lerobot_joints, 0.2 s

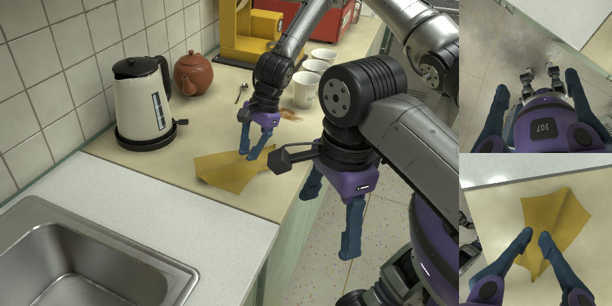R joints -23 117 -1 121 94 -38 -163, 424 -402 71, 30 11 -95, 35 -94 0, 13. L joints 99 4 -80 84 -82 101 -99, 443 -41 224, 0 0 -100, 0 -100 0, 100. Torso joints 226. Camera 687 244 623, -25 -74 -62, -95 31 0
{"right_j1.pos": -22.6, "right_j2.pos": 117.1, "right_j3.pos": -0.7, "right_j4.pos": 121.0, "right_j5.pos": 94.0, "right_j6.pos": -38.5, "right_j7.pos": -162.5, "right_grip.pos": 13, "left_j1.pos": 98.8, "left_j2.pos": 4.4, "left_j3.pos": -79.9, "left_j4.pos": 84.2, "left_j5.pos": -82.3, "left_j6.pos": 101.5, "left_j7.pos": -98.6, "left_grip.pos": 100, "t1.pos": 226.0}

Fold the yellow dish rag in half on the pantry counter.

{"right_j1.pos": -35.5, "right_j2.pos": 120.7, "right_j3.pos": 10.2, "right_j4.pos": 117.0, "right_j5.pos": 96.6, "right_j6.pos": -34.8, "right_j7.pos": -167.2, "right_grip.pos": 13, "left_j1.pos": 98.7, "left_j2.pos": 4.5, "left_j3.pos": -79.9, "left_j4.pos": 84.2, "left_j5.pos": -82.2, "left_j6.pos": 101.5, "left_j7.pos": -98.7, "left_grip.pos": 100, "t1.pos": 226.0}
